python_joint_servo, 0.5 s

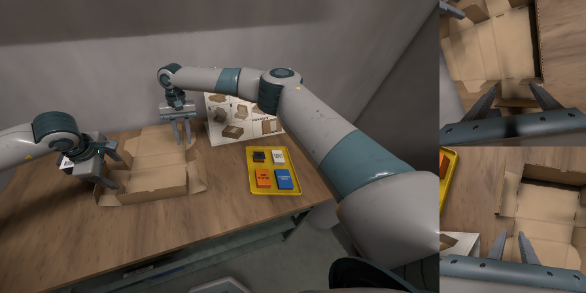R joints 88 8 -93 66 96 -90 61, 675 1 950, -14 1 -99, 7 100 0, 32. L joints 78 53 -81 124 -111 86 -23, 569 247 956, 27 -4 -96, -96 6 -27, 93. Torso joints 733. Base. Head -14 46. Camera 134 -18 1459, 67 -17 -72, -24 -97 0
right.servo_j([1.532, 0.143, -1.615, 1.145, 1.678, -1.578, 1.070])
right.gripper.move(0.032)
left.servo_j([1.357, 0.919, -1.421, 2.161, -1.942, 1.498, -0.410])
left.gripper.move(0.093)
torso.move(0.733)
base.move(0.000, 0.000, 0.000)
head.move(-0.243, 0.803)

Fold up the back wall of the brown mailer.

right.servo_j([1.449, 0.025, -1.605, 0.802, 1.743, -1.668, 0.852])
left.servo_j([1.353, 0.919, -1.423, 2.160, -1.950, 1.495, -0.409])
head.move(-0.244, 0.801)
